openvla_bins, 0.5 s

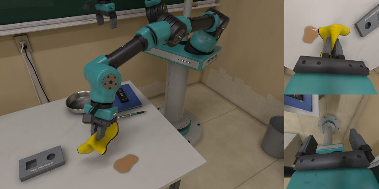R -185 -371 1011, 1 82 58, -75 -38 54, 94. L -145 131 631, -17 95 26, -93 -24 28, 9. Camera 596, -1 -82 -58

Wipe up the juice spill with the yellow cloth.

128 128 128 128 128 128 255 134 140 134 128 128 128 13
